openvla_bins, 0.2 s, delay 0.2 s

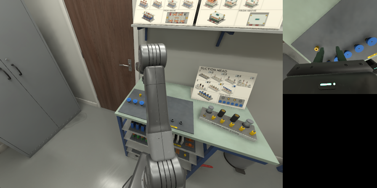R 58 -35 911, 1 78 62, 63 48 -61, 40. Base. Camera 1533, 0 -78 -63

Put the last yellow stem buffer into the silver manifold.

111 135 146 127 128 126 92 128 128 128
